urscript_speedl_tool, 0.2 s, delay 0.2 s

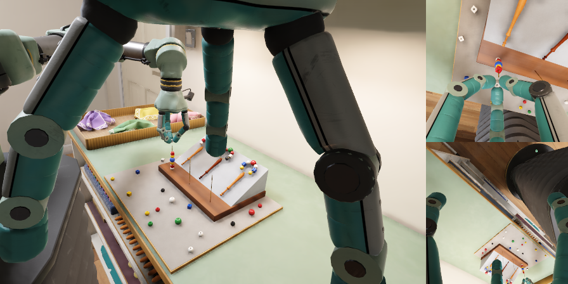R -3 88 116, 0 100 0, -79 0 62, 142, tips 0 -82 147, 71 41 147, -71 41 147. L -107 307 702, 0 100 0, 100 0 -6, 7, tips 0 12 146, 10 -5 146, -10 -5 146. Base. Camera 448, 3 41 91, 100 -7 0

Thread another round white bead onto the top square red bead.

speedl(in_tool([0.000, 0.000, 0.000, 0.00, 0.00, 0.00]), a=5) # right
rq_move(0) # right
set_thumb([0.000, 0.000, 0.000]) # right
set_index([0.000, 0.000, 0.000]) # right
set_middle([0.000, 0.000, 0.000]) # right
speedl(in_tool([0.000, 0.001, 0.003, 0.00, 0.00, 0.00]), a=5) # left
rq_move(255) # left
set_thumb([0.000, 0.000, 0.000]) # left
set_index([0.000, 0.000, 0.000]) # left
set_middle([0.000, 0.000, 0.000]) # left
set_base([0.000, 0.000, 0.00])
